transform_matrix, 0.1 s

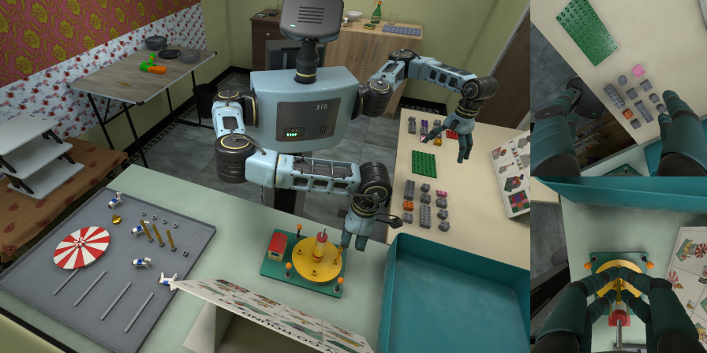R 464 43 943, 0 1 -100, 89 -45 0, 0, tips 19 -6 130, 19 6 130, -19 9 131, -19 -9 131. L 169 506 977, 0 -1 -100, 92 39 0, 112, tips 19 66 131, 19 -66 131, -19 -66 131, -19 66 131. Base. Camera 838 -254 1575, -72 12 -69, 16 99 1
right matrix: 0.451 0.893 0.001 0.464 0.893 -0.451 0.007 0.043 0.006 -0.002 -1.000 0.943; gripper: 0.000; thumb: 0.019 -0.006 0.130; index: 0.019 0.006 0.130; middle: -0.019 0.009 0.131; ring: -0.019 -0.009 0.131
left matrix: -0.392 0.920 0.004 0.169 0.920 0.392 -0.008 0.506 -0.009 0.000 -1.000 0.977; gripper: 0.112; thumb: 0.019 0.066 0.131; index: 0.019 -0.066 0.131; middle: -0.019 -0.066 0.131; ring: -0.019 0.066 0.131
base: 0.000 0.000 0.000

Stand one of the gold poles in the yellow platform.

right matrix: 0.451 0.893 0.001 0.464 0.893 -0.451 0.006 0.042 0.006 -0.002 -1.000 0.944; gripper: 0.001; thumb: 0.019 0.001 0.127; index: 0.019 -0.006 0.124; middle: -0.019 -0.006 0.124; ring: -0.019 0.006 0.124
left matrix: -0.392 0.920 0.004 0.169 0.920 0.392 -0.007 0.506 -0.008 0.001 -1.000 0.977
